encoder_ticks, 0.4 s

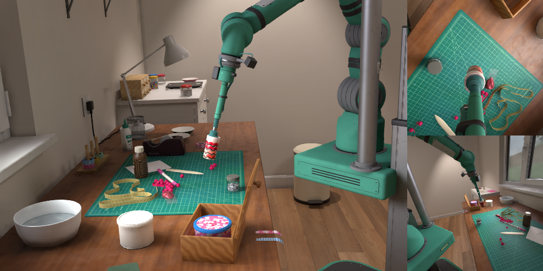R joints -70 -5 22 101 -15 53 53, 240 489 192, 10 26 -96, -7 96 25, 0. Torso joints 455. Camera -751 1371 535, 74 -63 -25, -66 -75 -5
1252,1993,2302,3193,1880,2655,2648,0,455

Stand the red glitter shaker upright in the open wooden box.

1147,2010,2304,3165,1905,2610,2642,0,455
